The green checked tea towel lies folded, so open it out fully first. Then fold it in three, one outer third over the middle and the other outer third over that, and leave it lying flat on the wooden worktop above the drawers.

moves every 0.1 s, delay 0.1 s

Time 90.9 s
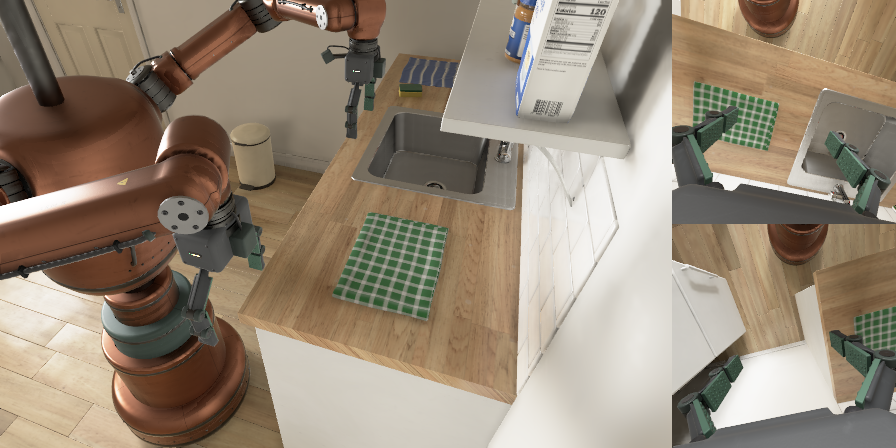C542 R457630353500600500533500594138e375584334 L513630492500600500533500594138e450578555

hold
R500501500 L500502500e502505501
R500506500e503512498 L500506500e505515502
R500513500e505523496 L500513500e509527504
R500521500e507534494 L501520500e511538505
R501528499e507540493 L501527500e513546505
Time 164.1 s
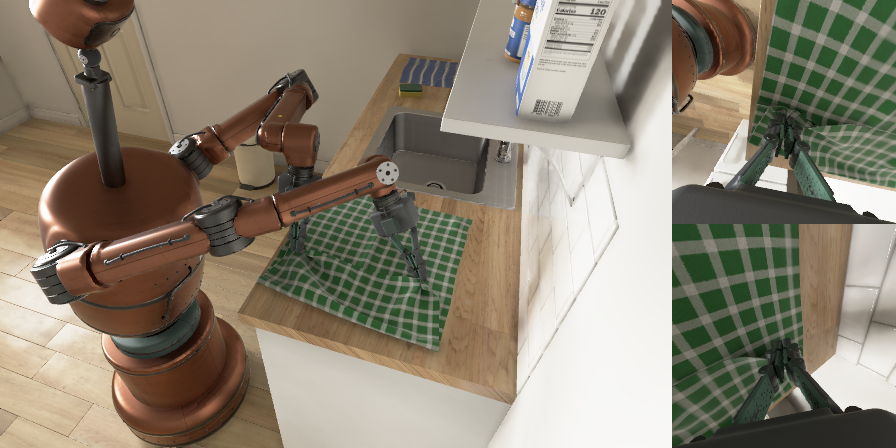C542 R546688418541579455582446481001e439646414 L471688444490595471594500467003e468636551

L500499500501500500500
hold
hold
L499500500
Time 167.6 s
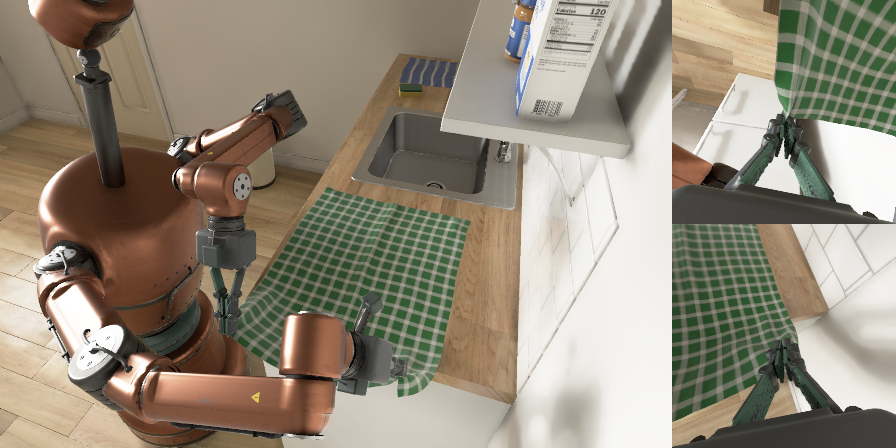C542 R522668346550581532584464461001e410649337 L444667370495587451594489469003e463623489

R507487519495502500500 L508487522497500501500
R512478533491503499500 L514479538496500502500
R516472544487504498500 L518473550495500503500e512500556
R518470550485505498500 L521472556494500504500e511501564
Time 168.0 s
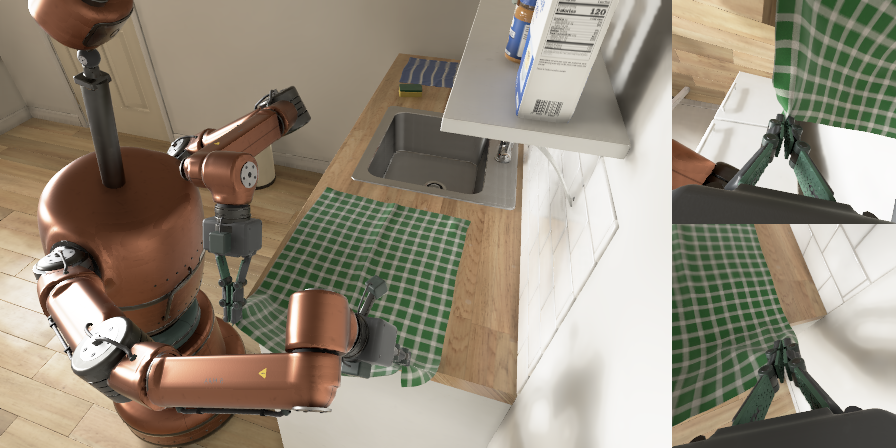C542 R525663353551582525583460462001e412644341 L448662378493585448595489470003e466623499

R519471552484505497500 L522473559494501504500
R518474554483506497500 L522476562493501504500
R518477556482506497500 L522479564493501504500
R517482557482506497500 L521484565492501504500e502517573
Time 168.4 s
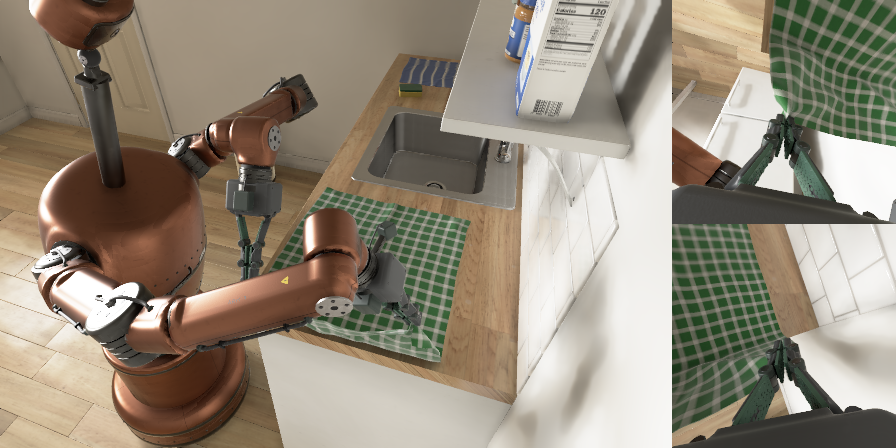C542 R531655369553584508580452464001e417635352 L455655396490581442595491470003e470625521

R517487558482505497500 L521489565492501504500e498519572
R517498557482505498500 L520500563492501505500e495524572
R517508557483505499500 L520511561493501505500e492527569
R517520556484505500500 L519522559493502505500
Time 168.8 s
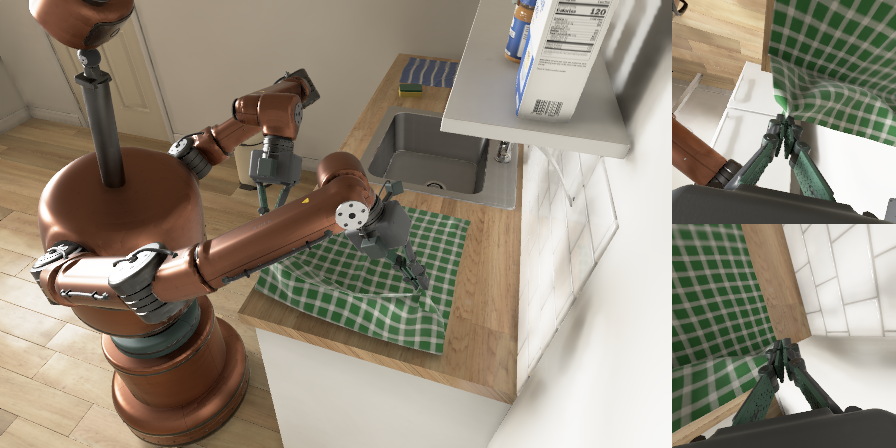C542 R537653386555583489578445470001e424629368 L462653416485575435595493470003e469632543

R517528555485505500500 L519530557493502505500
R516535554486504501500 L518536555492502505500
R515539552487504501500 L517541552492502506500
R515544548488503502500 L516546549493502506500e475530555
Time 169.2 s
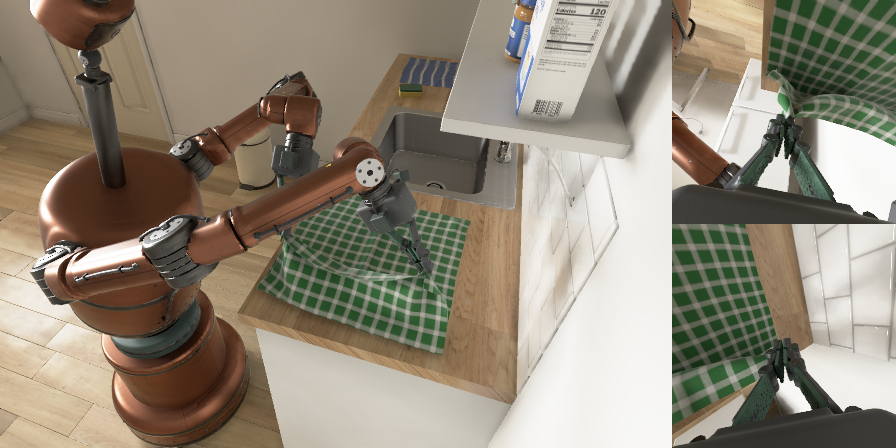C542 R542663403552581474577442475001e431630385 L468663433480568429595495469003e465643564

R514548545490503502500 L515550546493502506500e473525549
R513551542491503502500 L514552543494502506500
R512551540492503501500 L513553541494501505500
R510546533493502501500 L511547535495501504500
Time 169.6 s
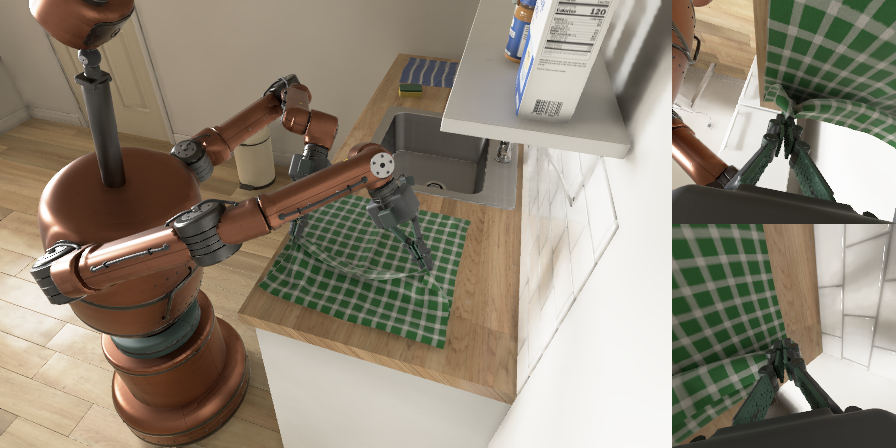C542 R547678416549579464578442478001e437639404 L473679446475561425594499467003e457651578

R508537526 L509538528496500502500
R504523516497501500500 L504524517
L502512508
R500504503499500500500
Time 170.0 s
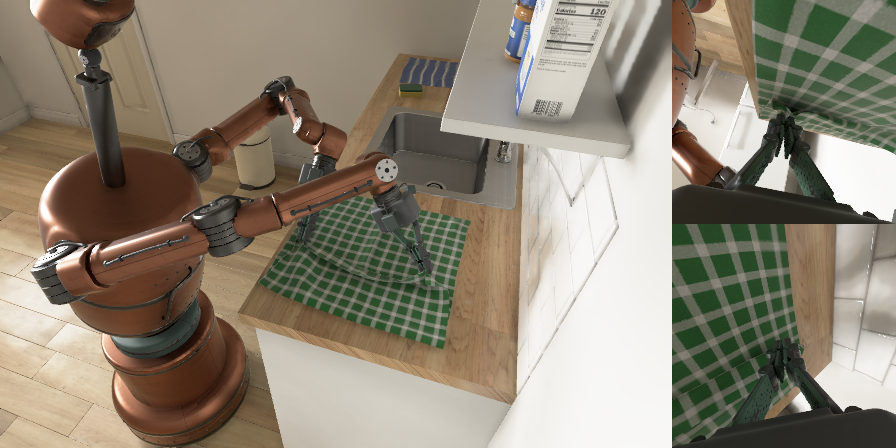C542 R549687423548578460578441480001e438645414 L475688453473557423594500467003e453654584

hold
R500500500
hold
hold
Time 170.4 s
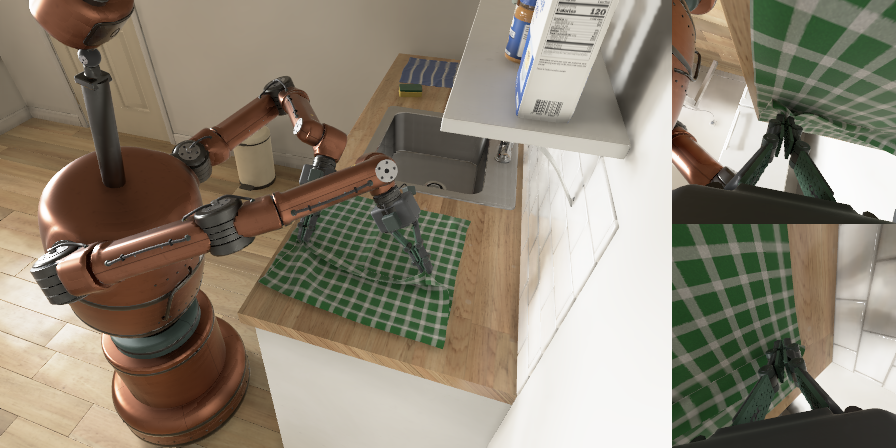C542 R549688423548578460579441480001e439646415 L476689453473558423594500467003e453654584

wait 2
R501496502500500498500 L498496501499500501500
R503492504500499496500 L497492502498501501500
R505489507500499494500 L497489504496501502500
R507489511501498494500 L497488506495501502500
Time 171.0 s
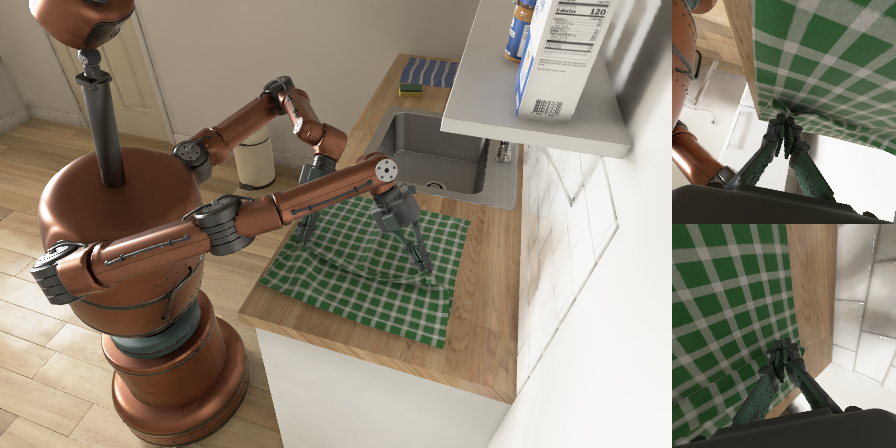C542 R550687423549577460577440480001e438645414 L475688454473557422594500467003e452654584

R506493512501498495500 L498491506495500502500
R506497512501498496500 L500495506496500502500
L500498505
hold
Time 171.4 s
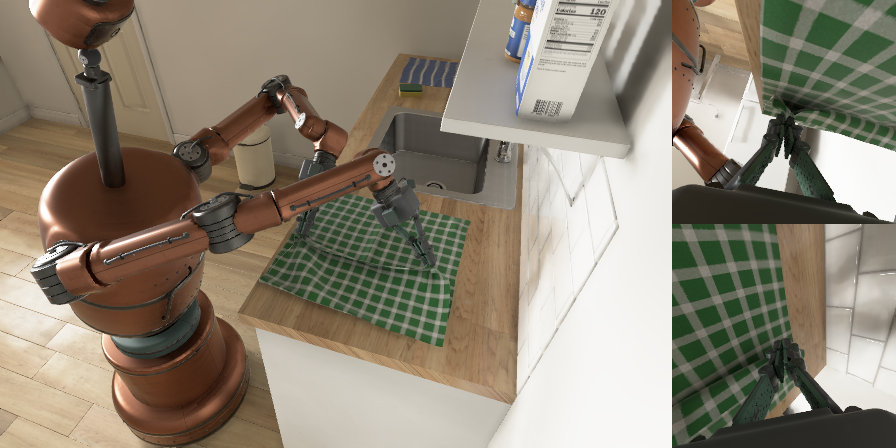C542 R552684427554575461575436481001e438645415 L475685456471552420594500467003e450654586

R501500502500500499500
R500499501
hold
hold
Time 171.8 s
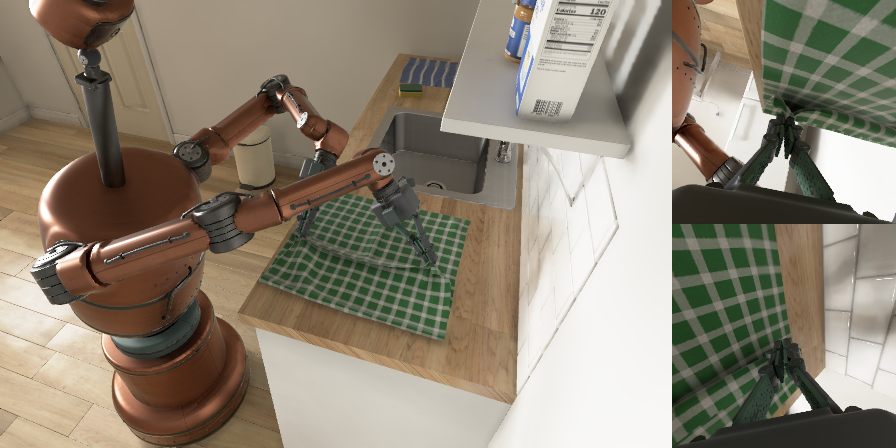C542 R552684428555574461574435481001e438645416 L475685456471552420594501467003e450654587

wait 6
R500500499 L499500500
R501501498500500499500 L498502500499500499500
R502503498 L496503500
R503504497500500498500 L495505501
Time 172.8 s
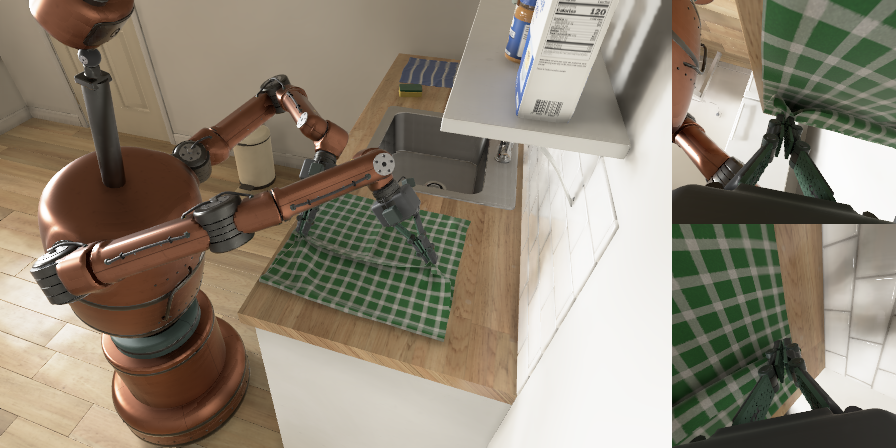C542 R553685427555574461574435481001e438645415 L475686456471551419594500467003e449654587

R503503498 L495505501
R503502498499500498500 L496504501
hold
hold
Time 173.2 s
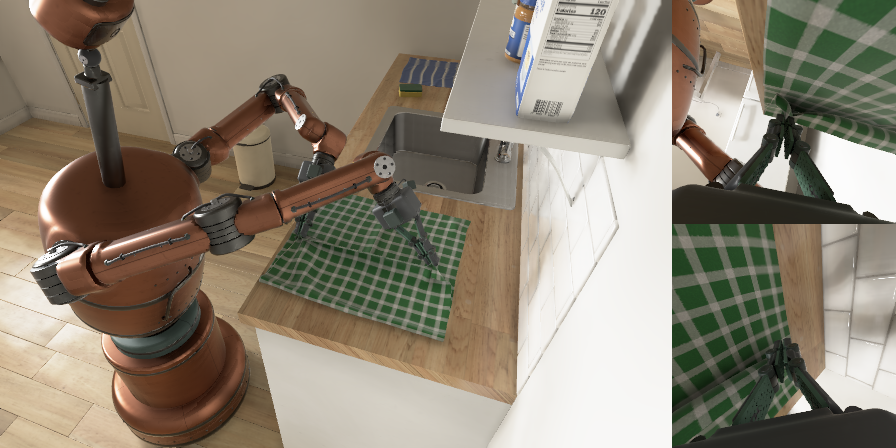C542 R554686427556573461573434481001e438645415 L474687456472551419594500467003e449654588

hold
hold
R501500501500499499537 L500500503500500500536
R501501503501499499500 L501500506
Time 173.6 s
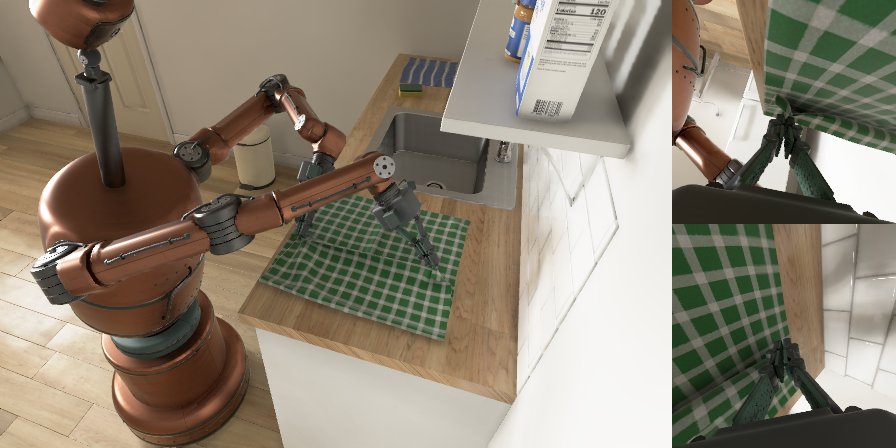C542 R554686427557573461572434482004e438645415 L473687457472551419594499467005e448654588

R501501506502499498500 L502499508
R501501508502498498500 L504498510501500500500
R501499511503498497500 L505497513502500500500
R501496514505497496500 L507495517503500500500
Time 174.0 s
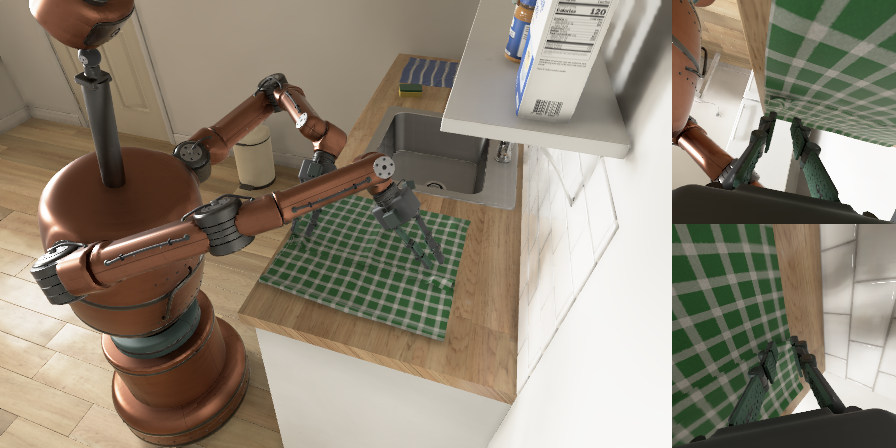C542 R554686429559572463571432482034e438645414 L475687460472552419594500467036e447654589

R500492519508496495500 L509491522505500499500
R499486524510495494500 L512486526507500498500
R496478528512494494500 L515478529511500496500
R493472529513494494500 L517472531514500495500
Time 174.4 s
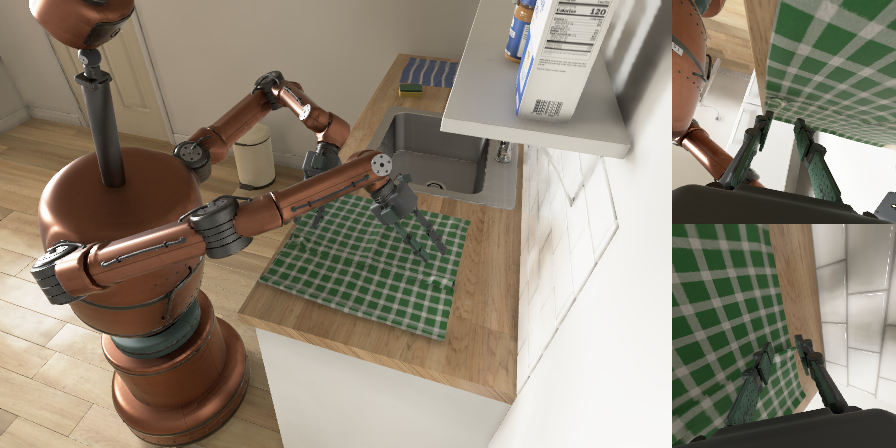C542 R554683436564571472568430479039e438642409 L478683467473557423594500467039e444652590

R492471526513494495500 L516470528514500495500e503489494
R492474521511495496500 L514473523513500496500e504488493
R495482513 L509481515e505491493
R497489508504498499500 Le503495496
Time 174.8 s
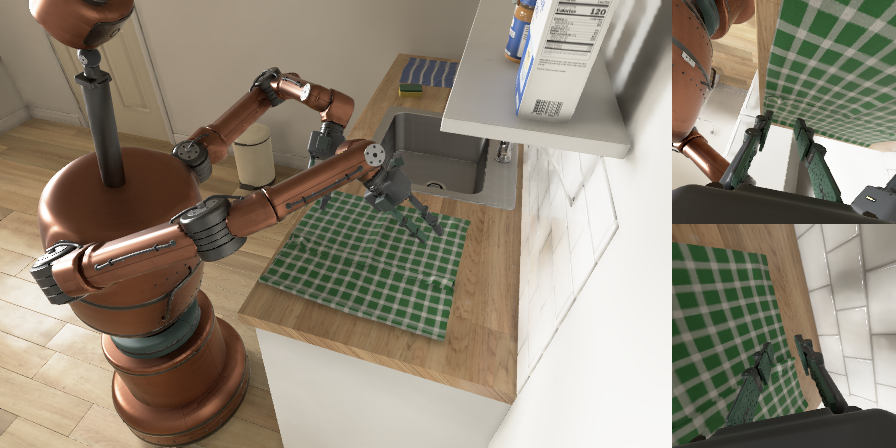C542 R552675443569570484566429474039e436637403 L483675474476568431594500467039e445648589

R499495503 L502496503503500499500
hold
hold
L499499500500500500500
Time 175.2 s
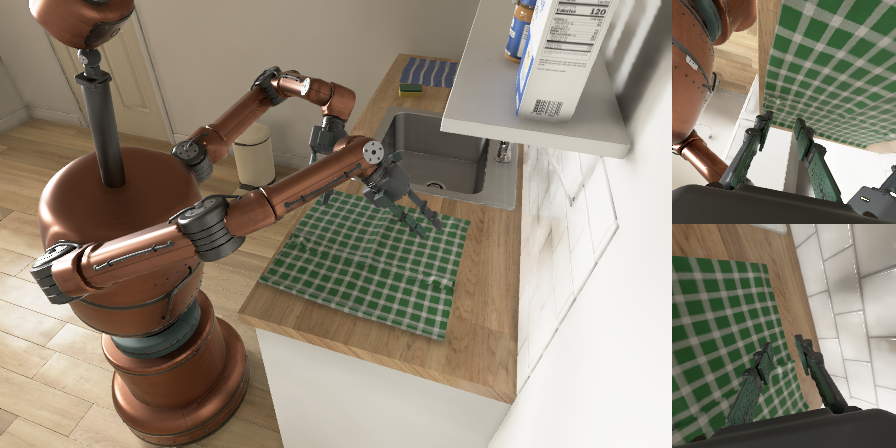C542 R552674444569571485566430473039e436637403 L484674475477570433594500467039e446648588

R498499498501500500500
R491497486508500503500
R483493470516500506500 L499500499501500500500
R472489449526499510500 L497501495509500497500
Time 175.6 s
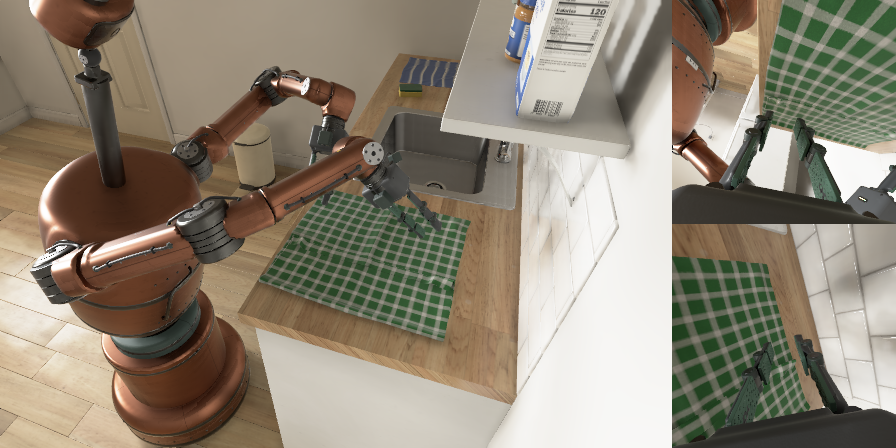C542 R550674441568573489567433470039e435636397 L484674476476570432594500467039e445648588

R463486434534499513500 L494501489518500494500
R456487425539498515500 L491503483530501490500
R452489421542498516500e468531393 L489503479539500487500
R449493421543498517500e462540401 L488505476544500485500
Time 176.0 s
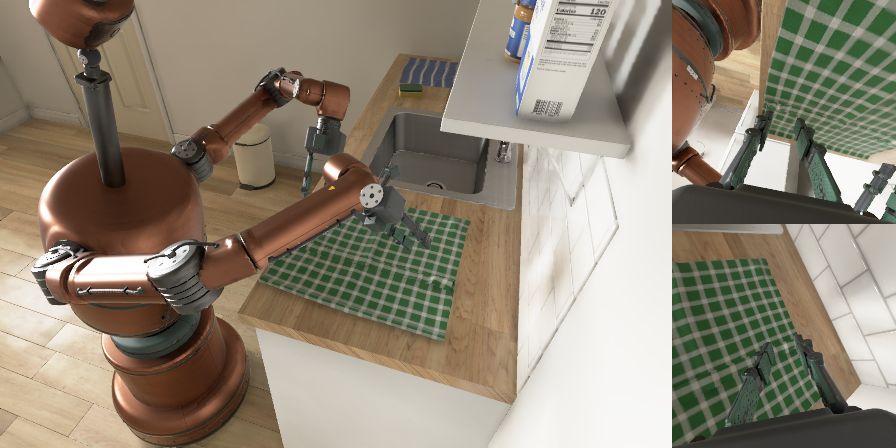C542 R538670421558579519575457450039e428641365 L481675472482586452594501466039e454646579

R449496422542498517500 L488505475547500484500
R454498432537498515500 L487506474548500483500e543459398
R463498446530498511500 L487507474549500482500e528447390
R475499466519498507500 L487508474549500482500e510437386
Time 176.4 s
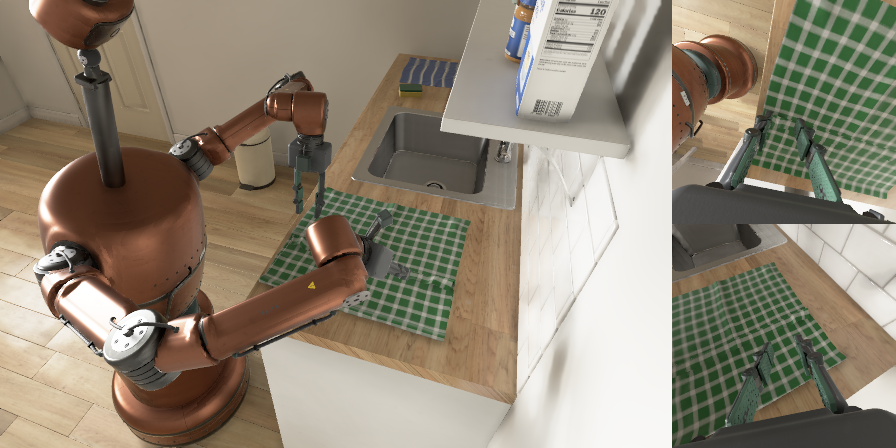C542 R524670400546573551580491440039e417654342 L477678464498600498594502466039e469636551

R486499482511499504500 L487509476549500482500e493433381
L486511477549500482500e478436376
L487512478548500483500e466446375
L489511481542500485500e462461388
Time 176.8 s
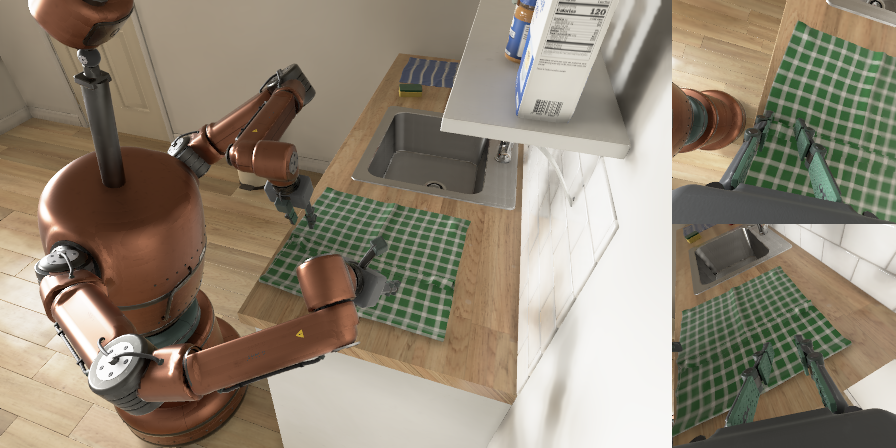C542 R521669396543569558580500440039e414657338 L473681456515586548594502467039e465617514

L492508485533500487500e465477408
L495505492521500491500e475488442
Le486494471
L499501499
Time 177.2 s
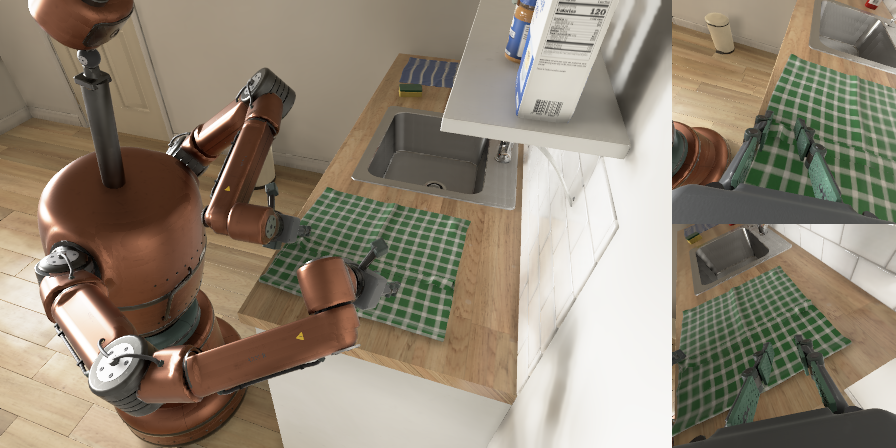C542 R521669396543569558580500441039e414657338 L471683453524567571595500467039e455611491

hold
hold
hold
L500507500e496497497
L500514499e492495492
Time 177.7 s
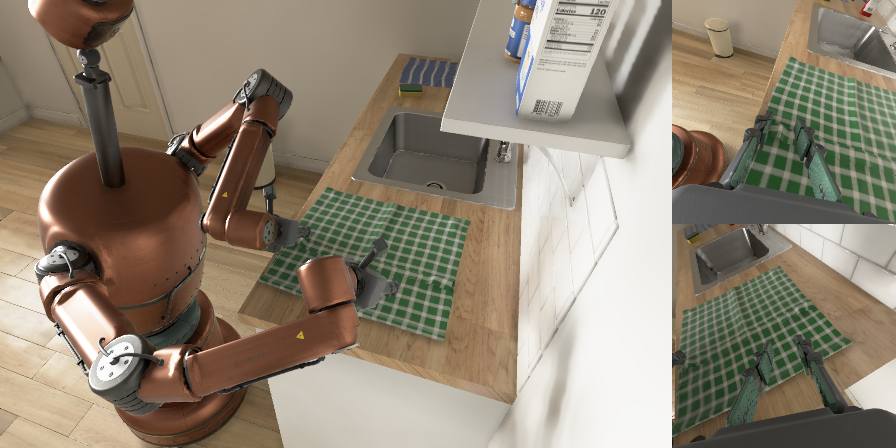C542 R521670396543569558580500440039e414657338 L471684452525566571594500467039e455611490

L500519499e490494490
L499519499499501501500e492496490
L499514499e495497494
hold
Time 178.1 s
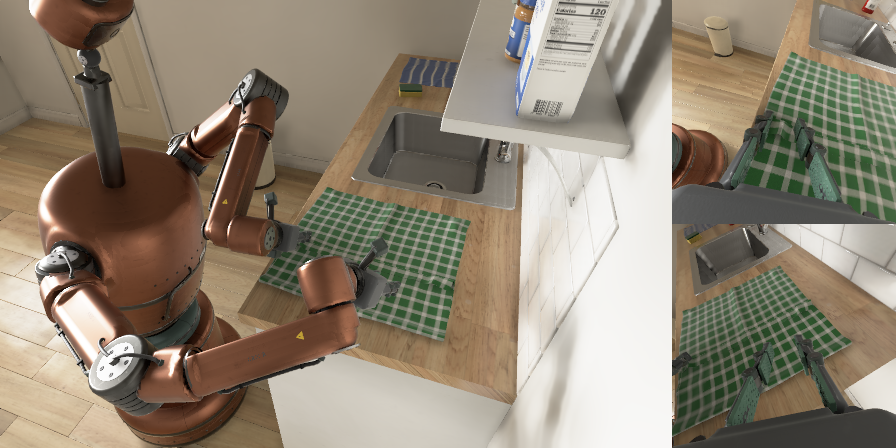C542 R521670395543569558580500440039e414657338 L471689452525566571594500467039e452609487

L500503500
L500501500500500500500
R500500500
hold
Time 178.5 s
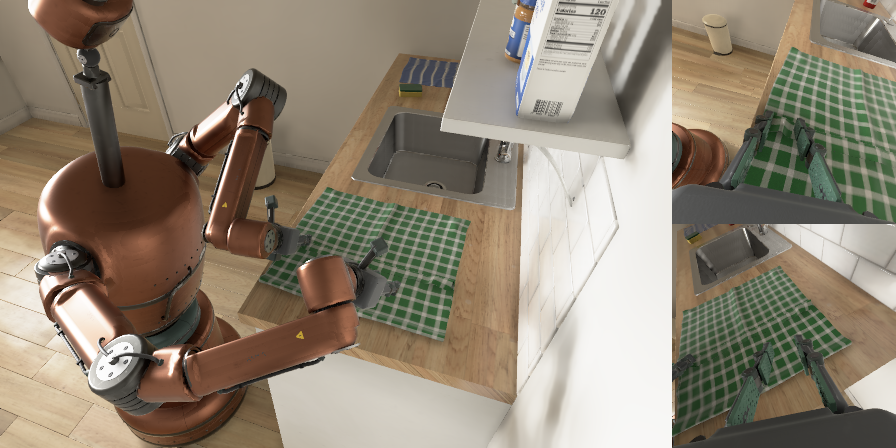C542 R521670396543569558580500440039e414657338 L471690452525567570594500466039e452609487

hold
L499501501500500499500e496497498
L500503501500499499500e494496495
L500505501e491495492
L500506501e491495493
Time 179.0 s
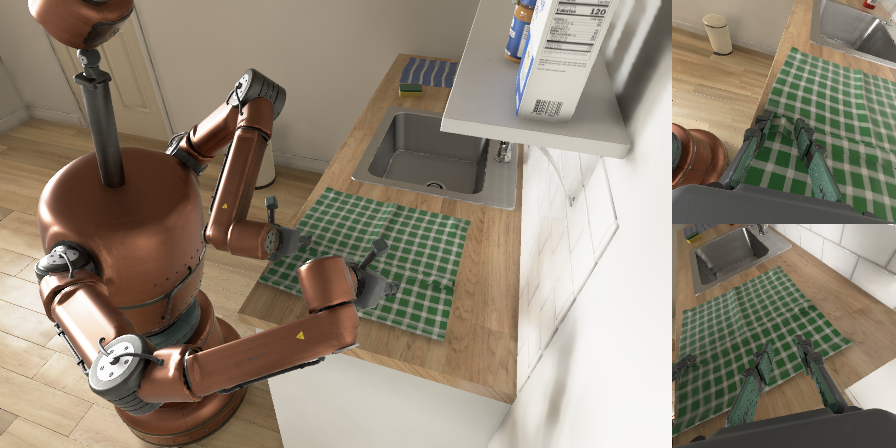C542 R521670396543569558580500440039e414657338 L471691452525566571594500467039e450608486

L500506500
L500506500
L499506500
L499506501
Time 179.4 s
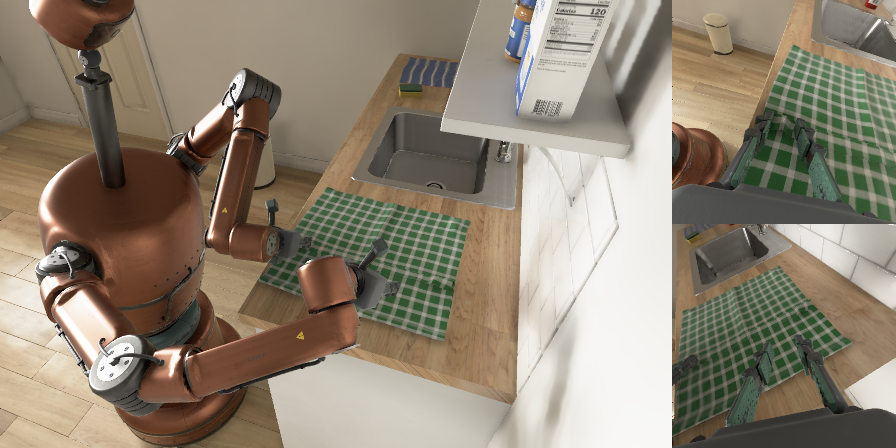C542 R521670396543569558580500440039e414657338 L471693452525566571594500467039e449608484

L500506501
L500507501
L500499500
hold
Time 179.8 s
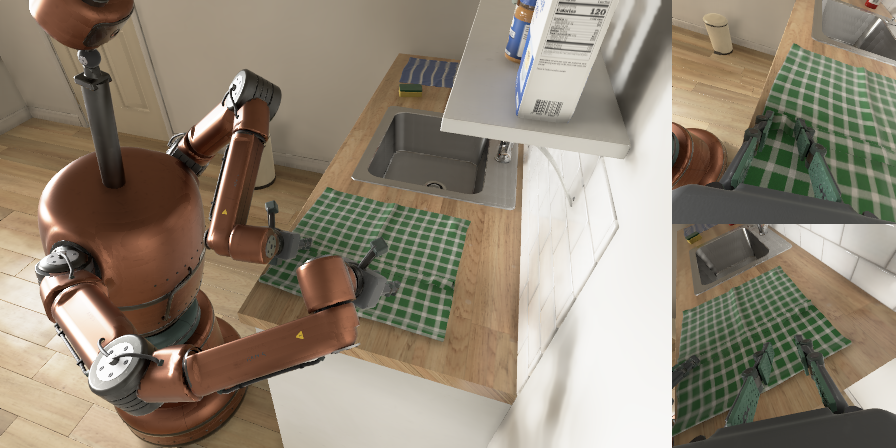C542 R520669396543569558580500440039e414657338 L471694452525566571594500467039e449608484

hold
hold
L499500501
hold
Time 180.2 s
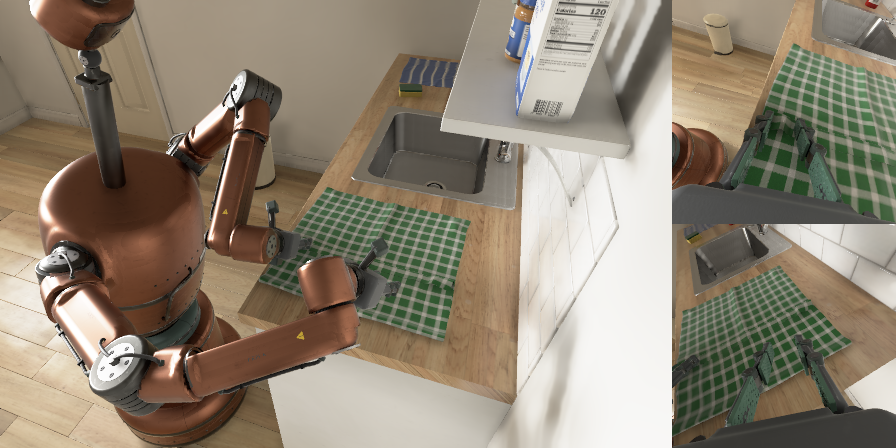C542 R521669396543569558580500440039e414657338 L471693452525566571594500467039e449608484

L500500500500500500490
L499499499500500500490
L499499499500500500490
L499499499500500500490
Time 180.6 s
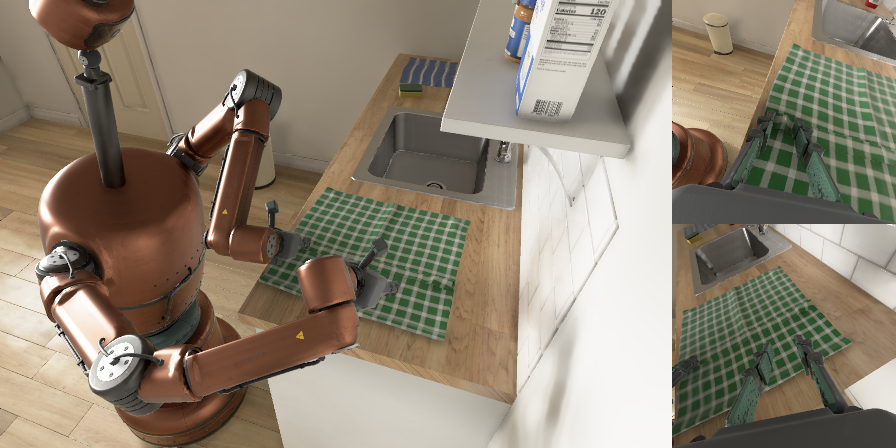C542 R521669396543569558580500440039e414657338 L471693452525566571594500467028e449608484

L500499500500500499490
L500499500500500499475
hold
L499500500500500500500
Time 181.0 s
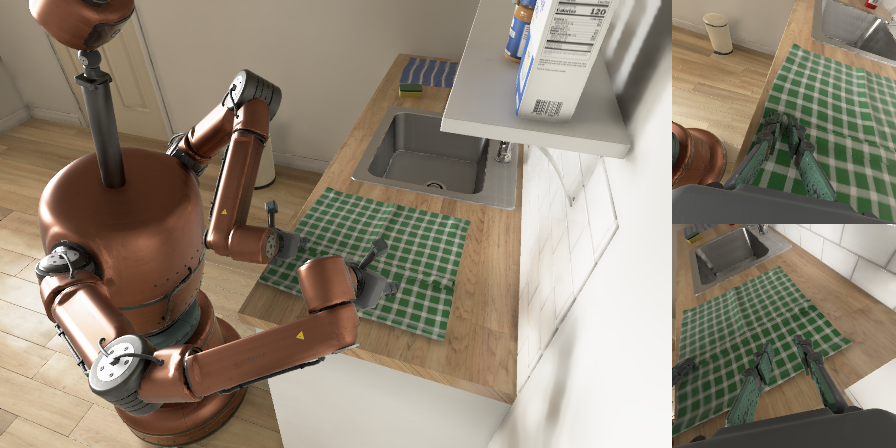C542 R521669396543569558580500440039e414657338 L471693452525566571594499467006e449608484

hold
hold
hold
hold
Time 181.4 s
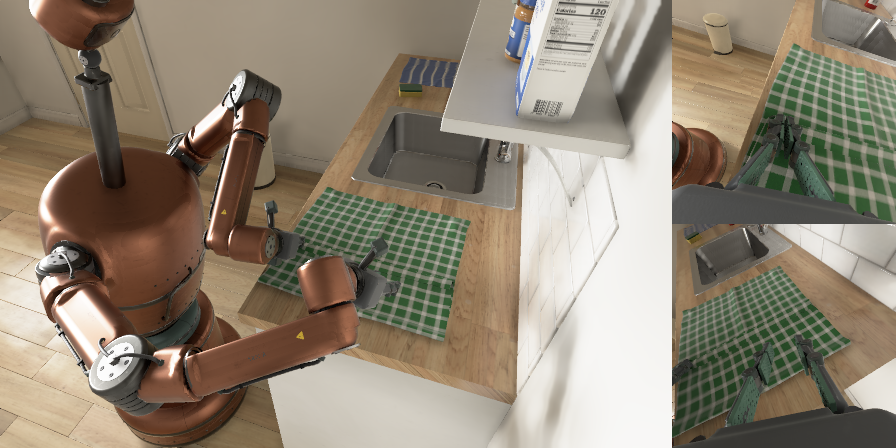C542 R521669396543569558580500440039e414657338 L471693451525566571594500467002e449608484

hold
hold
L500500501
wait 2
L501498502493500502500
L501495503486500505500
L502492506476500508500
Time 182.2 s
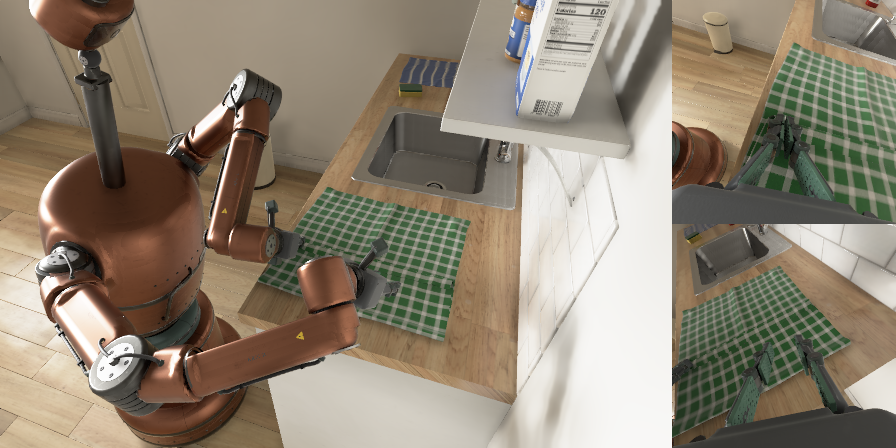C542 R521670395543569558580500440039e414657338 L471693452524569568594500467002e450607487

L502490508469501511500e511487581
L503489509464500512500e510492594
L503490510462500513500e508500601
L503492510462500513500e507510603
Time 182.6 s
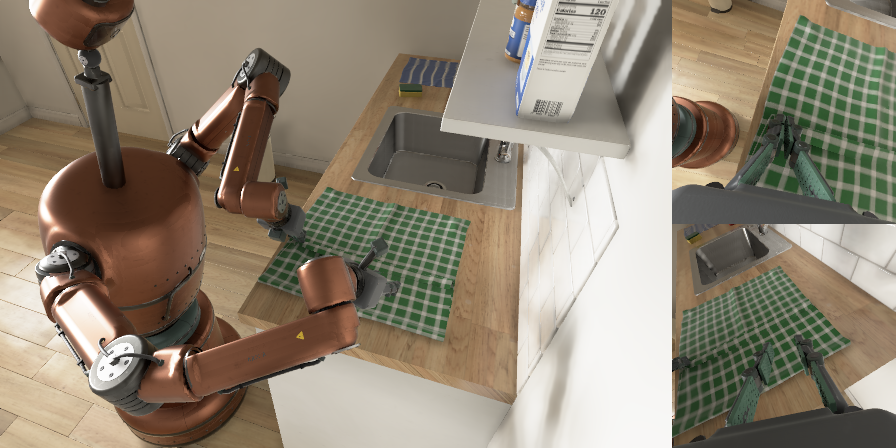C542 R521669396543569558580500440039e414657338 L472690454514590540594500467002e454604513

L503494511462500513500e504520603
L503495511462500513500e500528601
L503496512461500513500e495535598
L504497512461500513500
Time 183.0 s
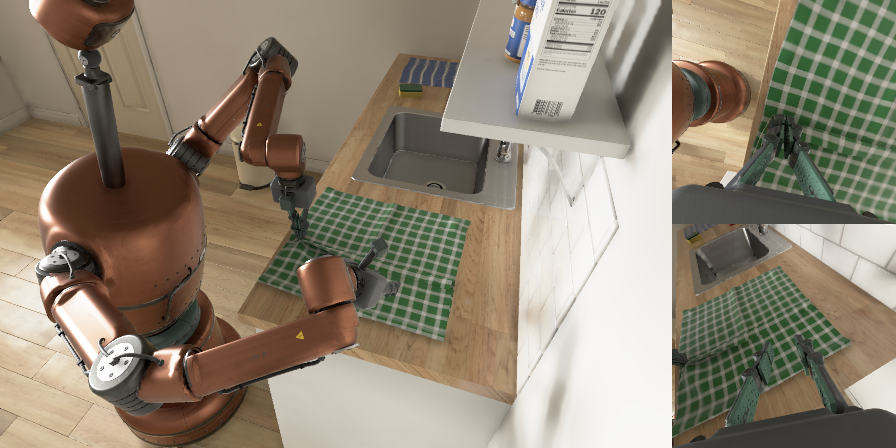C542 R521670396543569558580500440039e414657338 L473689457500600501594500467002e455611544

L504498512461500513500
L504500512462500513500
L504501512462500513500
L504503512462499513500
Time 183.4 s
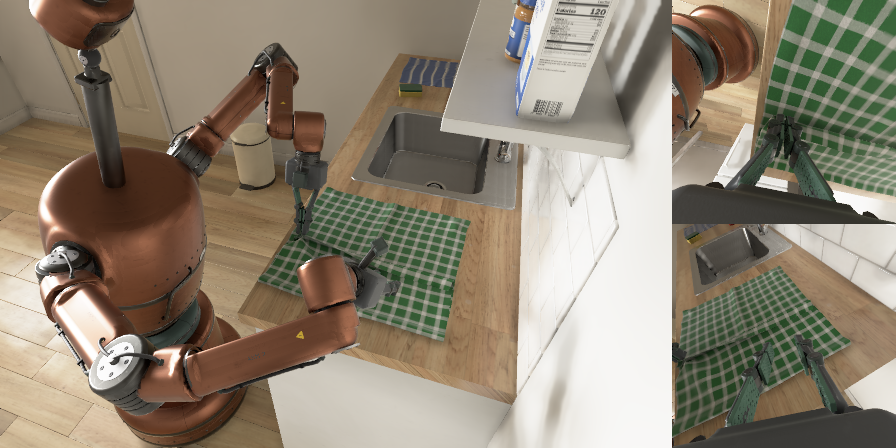C542 R521670396543569558580500440039e414657338 L474689461486591462594500466002e451625569

L503504512461499513500
L503505512461499512500
L504505511463500512500
L504503508471500509500
